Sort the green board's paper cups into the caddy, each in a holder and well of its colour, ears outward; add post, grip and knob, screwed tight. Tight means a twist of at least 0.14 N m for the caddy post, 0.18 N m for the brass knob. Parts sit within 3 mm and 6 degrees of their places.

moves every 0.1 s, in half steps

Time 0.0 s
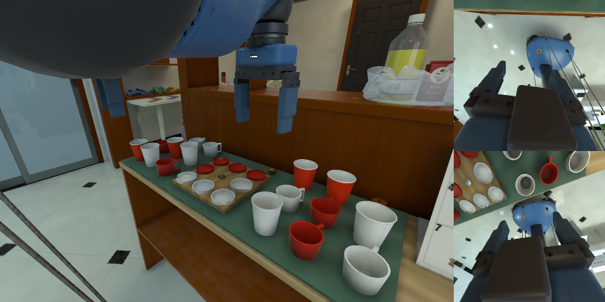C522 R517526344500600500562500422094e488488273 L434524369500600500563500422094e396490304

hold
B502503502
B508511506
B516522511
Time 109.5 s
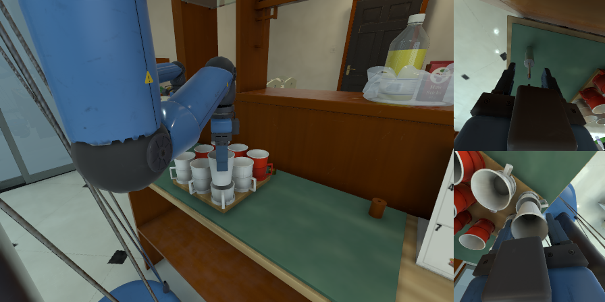C522 R497563378500600500506500400066e473520303 L443561504500600500574500433056e414500430

R504536502 L500534500
R500546500 L500542500
R500544500 L500540500
R500536500 L500532500
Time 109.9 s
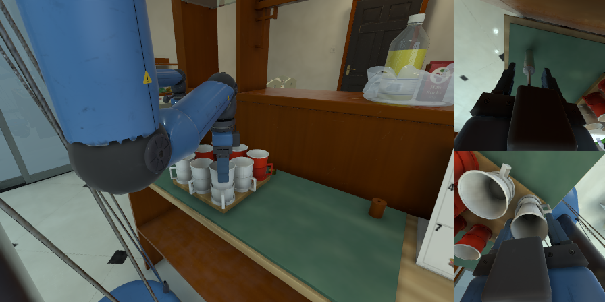C522 R497571378500600500506500400066e473520302 L443569504500600500574500433056e414499431

R500526498 L500520500
R498516498500500500520 L500512500500500500460
L500506500500500500460
L500502498500500500460
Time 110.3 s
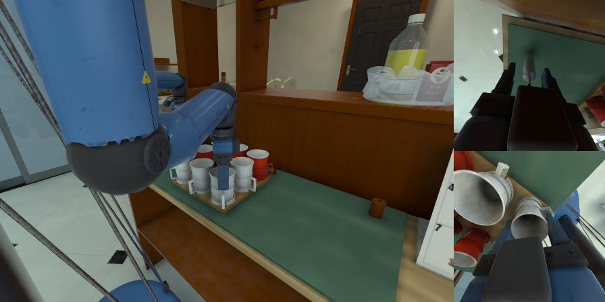C522 R497576378500600500506500400066e473520302 L443573504500600500574500433056e415498431

L500500500500500500460
R500500500 L500500500500500500473
L500498500
R500498500 L500496500
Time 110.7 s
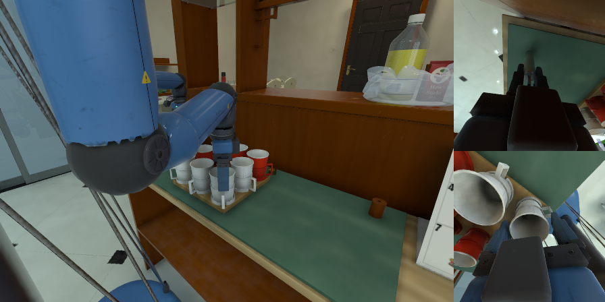C522 R497576378500600500506500400086e473520302 L443573504500600500574500433024e415499431

R500486500 L500488500
R500474500 L500474498
R500462500 L503450490500496500500
R502456498 L509426481500488500500
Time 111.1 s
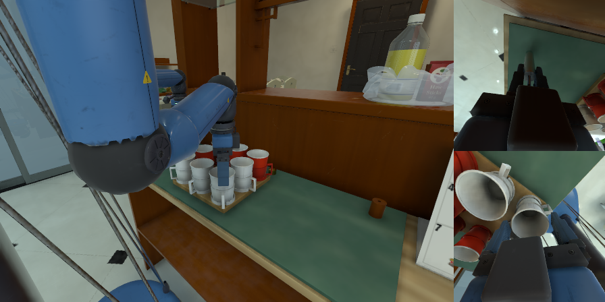C522 R497571378500600500506500400086e473520302 L443567504500600500575500434024e414500429

R508464496500498500500 L520412463500474500500
R516480497500496500500 L532408442500460500500
R540492494500492498500 L545418421500446500500
R565498490500486498500 L554436407500436500500
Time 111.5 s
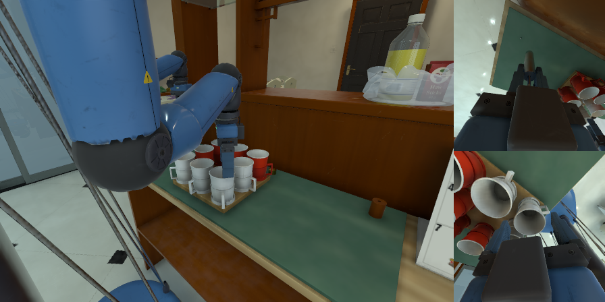C522 R502565377500600500509500400086e473520304 L450549492500600501591500458024e415506421

R591500488500480496500 L558462399500430498500
R611500485500476494500 L558482397502428494500
R621498481500474494500 L558494395502426494500
R625498482500472494500 L558498395500426492500
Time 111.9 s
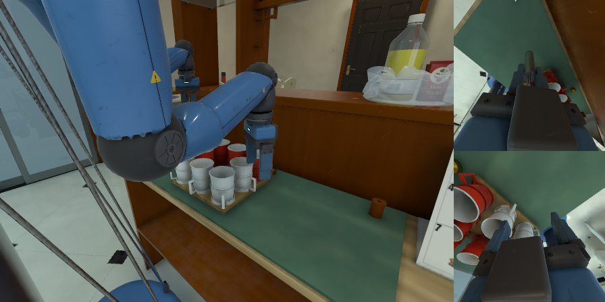C522 R525565374502600501526500404086e477520309 L462543470502600504599498511024e416512407

R627500482500472494500 L558500395498428492500
R625500482500474494473 L558500395499428490500
R625498484502474494500 L560500395497426490500
R627498484502472494500 L561500393494426492500
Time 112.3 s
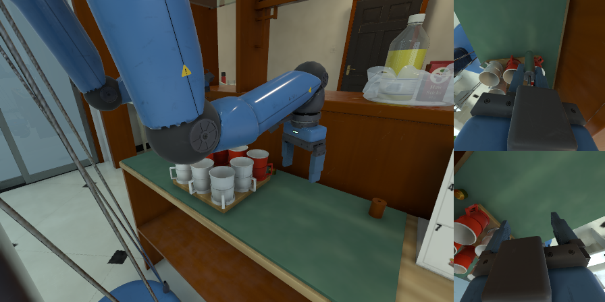C522 R552566370505600503546501411086e489518317 L475543447506600506579492561024e415515395

R627498484502472494500 L559500393493428492500
R625498484502474494500 L558500395492428494500
R625498484502474494500 L556500397492430494500
R621500483502474494500 L552500401490432495500
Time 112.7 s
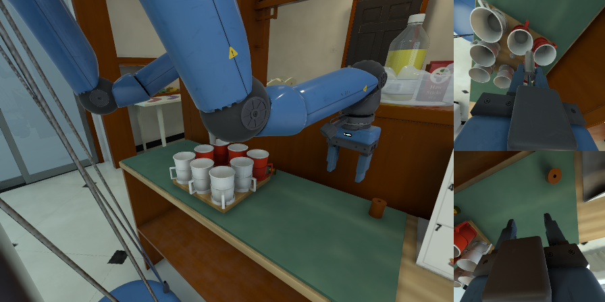C522 R580566366507600506563501422059e506512323 L487543424508600505535492593024e417516388

R605500486502476496500 L543508416490442499500
R587502489502482496500 L534518434492456506500
R560518494502488496500 L523536457494472506500
R534536496500492498500 L511554477496484506500
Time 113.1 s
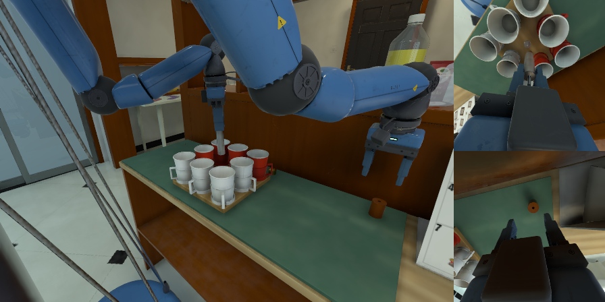C522 R598566364508599509573500431059e522503325 L495546411505600502504498600024e421516385

R514552499500496498500 L503564490498492506500
R504558500 L498562496498498506500
R498548502 L498546500498500504500
R498530502 L498528500
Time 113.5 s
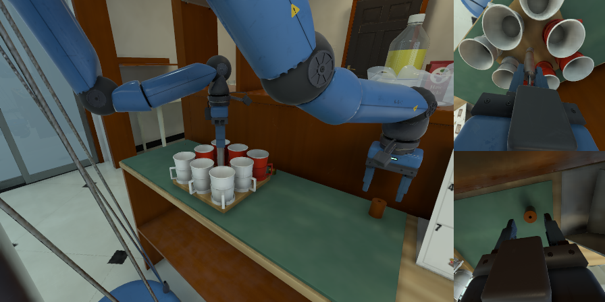C522 R601578363508599509575500433059e525500327 L495560409500600500498500600024e420516385

R498516500 L500512500
hold
hold
hold
hold
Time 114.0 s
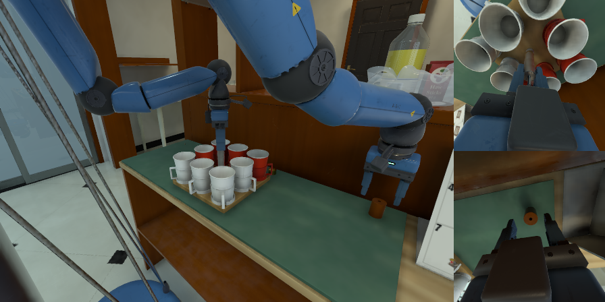C522 R601581363509599510575500433059e526500327 L495563409500600500498500600024e420516385

hold
L500502500
L502506502
L502508502
L500508500
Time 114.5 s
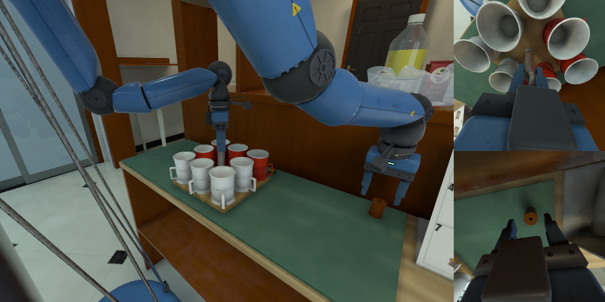C522 R601581363509599510574500433059e526500327 L495564409500600500498500600024e420516385

L500508500
L500508500
L500508498
L500508500
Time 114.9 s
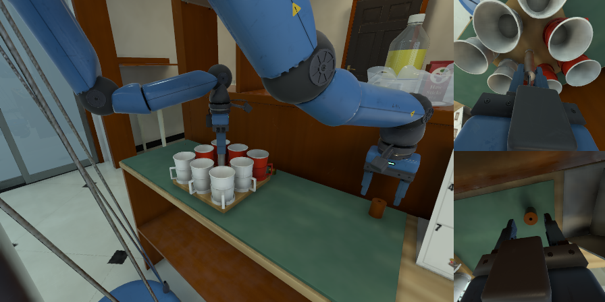C522 R601581363509599510574500433059e526500327 L496566409500600500498500600024e420516385

hold
L500498500
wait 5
L500500500500500500515
L498500500500500500509
hold
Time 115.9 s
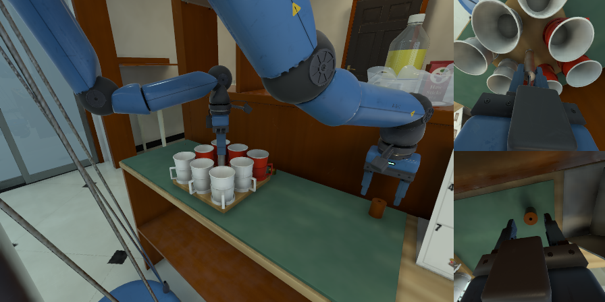C522 R601581363509599510574500433059e526500327 L496567409500600500499500600024e420516385

hold
hold
hold
L500498498
L500498498500498500500
